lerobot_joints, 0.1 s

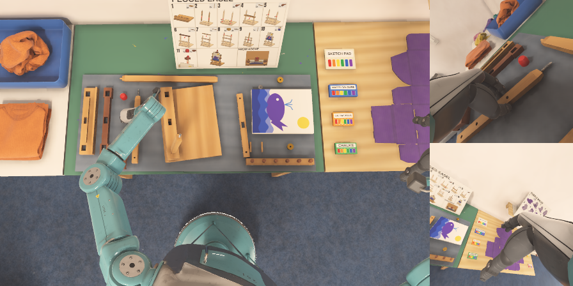R joints 122 22 -52 65 64 -115 34, 532 -197 597, 0 0 -100, 100 0 0, 96, tips 15 -12 123, 21 106 124, 4 106 125. L joints 48 48 -49 69 31 -102 123, 466 520 25, 0 0 -100, 37 -93 0, 17, tips 15 -30 124, 24 -62 125, 6 -62 125. Torso joints 329. Base. Camera 306 129 1154, 16 6 -98, 37 -93 0
{"right_j1.pos": 122.1, "right_j2.pos": 22.1, "right_j3.pos": -51.7, "right_j4.pos": 65.3, "right_j5.pos": 64.3, "right_j6.pos": -115.4, "right_j7.pos": 33.8, "right_grip.pos": 100, "right_thumb_x.pos": 15.0, "right_thumb_y.pos": -11.9, "right_thumb_z.pos": 123.1, "right_index_x.pos": 21.2, "right_index_y.pos": 105.6, "right_index_z.pos": 124.3, "right_middle_x.pos": 4.0, "right_middle_y.pos": 106.2, "right_middle_z.pos": 125.3, "left_j1.pos": 48.2, "left_j2.pos": 48.0, "left_j3.pos": -49.1, "left_j4.pos": 68.9, "left_j5.pos": 30.8, "left_j6.pos": -101.5, "left_j7.pos": 122.9, "left_grip.pos": 18, "left_thumb_x.pos": 15.2, "left_thumb_y.pos": -30.5, "left_thumb_z.pos": 124.2, "left_index_x.pos": 24.3, "left_index_y.pos": -62.2, "left_index_z.pos": 125.3, "left_middle_x.pos": 6.1, "left_middle_y.pos": -62.5, "left_middle_z.pos": 125.1, "t1.pos": 328.7, "forward.pos": 0.0, "left.pos": 0.0, "turn_left.pos": 0.0}

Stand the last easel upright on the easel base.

{"right_j1.pos": 122.1, "right_j2.pos": 22.1, "right_j3.pos": -51.7, "right_j4.pos": 65.4, "right_j5.pos": 64.4, "right_j6.pos": -115.5, "right_j7.pos": 33.9, "right_grip.pos": 100, "right_thumb_x.pos": 15.0, "right_thumb_y.pos": -11.9, "right_thumb_z.pos": 123.1, "right_index_x.pos": 21.2, "right_index_y.pos": 105.6, "right_index_z.pos": 124.3, "right_middle_x.pos": 4.0, "right_middle_y.pos": 106.1, "right_middle_z.pos": 125.3, "left_j1.pos": 48.9, "left_j2.pos": 50.4, "left_j3.pos": -47.6, "left_j4.pos": 73.7, "left_j5.pos": 32.2, "left_j6.pos": -104.3, "left_j7.pos": 122.0, "left_grip.pos": 2, "left_thumb_x.pos": 16.3, "left_thumb_y.pos": -46.1, "left_thumb_z.pos": 119.3, "left_index_x.pos": 22.9, "left_index_y.pos": -53.6, "left_index_z.pos": 122.5, "left_middle_x.pos": 5.6, "left_middle_y.pos": -54.7, "left_middle_z.pos": 122.2, "t1.pos": 328.7, "forward.pos": -0.3, "left.pos": 0.0, "turn_left.pos": 0.0}
